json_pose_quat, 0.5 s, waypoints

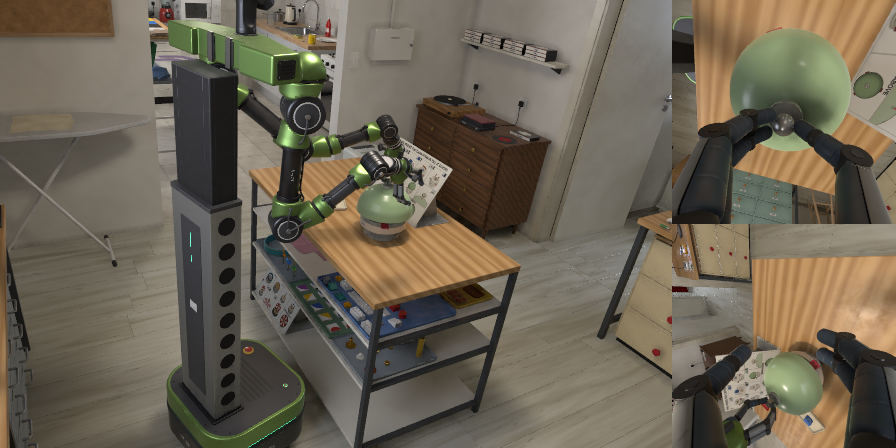R 499 -361 328, 62 -12 -78, -78 0 -62, 72, tips 0 -45 146, 12 44 147, -12 44 147. L 656 -114 247, -8 1 -100, 99 -7 -8, 20, tips 0 19 144, 12 -17 145, -12 -20 146. Base. Camera -928 -1407 1093, 63 62 -47, 73 -68 9
{"right": {"position": [0.499, -0.361, 0.328], "rotation": [0.190, -0.653, 0.680, -0.273], "gripper": 0.072, "thumb": [0.000, -0.045, 0.146], "index": [0.012, 0.044, 0.147], "middle": [-0.012, 0.044, 0.147]}, "left": {"position": [0.656, -0.114, 0.247], "rotation": [0.031, -0.731, -0.681, 0.026], "gripper": 0.020, "thumb": [0.000, 0.019, 0.144], "index": [0.012, -0.017, 0.145], "middle": [-0.012, -0.020, 0.146]}, "base": [0.000, 0.000, 0.000]}

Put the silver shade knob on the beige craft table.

{"right": {"thumb": [0.000, -0.046, 0.146]}, "left": {"position": [0.658, -0.114, 0.247], "rotation": [0.026, -0.805, -0.592, 0.021], "gripper": 0.019, "thumb": [0.000, 0.018, 0.143], "index": [0.012, -0.016, 0.145], "middle": [-0.012, -0.020, 0.145]}}
